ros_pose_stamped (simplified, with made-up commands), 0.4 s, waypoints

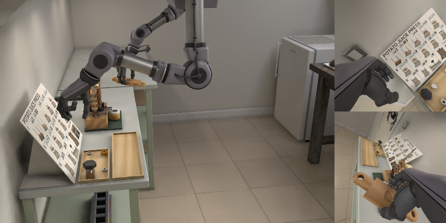R 233 -372 183, -1 -1 -100, 67 74 -1, 52, tips 15 12 125, 23 79 125, 5 79 126, -12 42 56, -28 40 51. L 433 292 277, 0 0 -100, -98 18 1, 36, tips 15 -21 124, 23 -72 125, 5 -72 125, -11 -40 66, -27 -38 59. Base. Camera 302 1491 757, -13 -92 -37, -99 15 -2
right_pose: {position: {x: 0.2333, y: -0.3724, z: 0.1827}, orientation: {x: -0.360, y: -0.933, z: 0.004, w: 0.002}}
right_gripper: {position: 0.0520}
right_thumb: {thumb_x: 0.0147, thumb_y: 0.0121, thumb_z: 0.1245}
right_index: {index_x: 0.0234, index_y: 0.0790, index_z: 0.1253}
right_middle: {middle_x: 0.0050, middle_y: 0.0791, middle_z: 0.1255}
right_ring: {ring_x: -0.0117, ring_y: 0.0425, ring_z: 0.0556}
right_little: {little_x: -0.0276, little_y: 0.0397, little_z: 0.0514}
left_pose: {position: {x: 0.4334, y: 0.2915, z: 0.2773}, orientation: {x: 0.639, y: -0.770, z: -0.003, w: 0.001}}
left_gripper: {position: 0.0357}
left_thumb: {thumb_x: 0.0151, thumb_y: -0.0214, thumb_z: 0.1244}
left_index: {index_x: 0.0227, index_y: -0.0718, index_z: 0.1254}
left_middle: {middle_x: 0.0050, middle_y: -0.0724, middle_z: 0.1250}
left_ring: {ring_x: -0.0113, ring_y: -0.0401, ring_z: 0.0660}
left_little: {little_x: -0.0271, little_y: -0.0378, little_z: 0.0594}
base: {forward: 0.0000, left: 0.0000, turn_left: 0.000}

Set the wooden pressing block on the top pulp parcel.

right_pose: {position: {x: 0.2830, y: -0.3308, z: 0.2583}, orientation: {x: -0.504, y: -0.864, z: 0.004, w: -0.001}}
right_gripper: {position: 0.0374}
right_thumb: {thumb_x: 0.0168, thumb_y: 0.0430, thumb_z: 0.1175}
right_index: {index_x: 0.0224, index_y: 0.0630, index_z: 0.1224}
right_middle: {middle_x: 0.0050, middle_y: 0.0640, middle_z: 0.1215}
right_ring: {ring_x: -0.0117, ring_y: 0.0432, ring_z: 0.0557}
right_little: {little_x: -0.0276, little_y: 0.0404, little_z: 0.0507}
left_pose: {position: {x: 0.4076, y: 0.2573, z: 0.2081}, orientation: {x: 0.524, y: -0.852, z: -0.002, w: 0.000}}
left_gripper: {position: 0.0362}
left_thumb: {thumb_x: 0.0152, thumb_y: -0.0207, thumb_z: 0.1244}
left_index: {index_x: 0.0228, index_y: -0.0720, index_z: 0.1254}
left_middle: {middle_x: 0.0050, middle_y: -0.0726, middle_z: 0.1250}
left_ring: {ring_x: -0.0113, ring_y: -0.0400, ring_z: 0.0664}
left_little: {little_x: -0.0269, little_y: -0.0380, little_z: 0.0596}
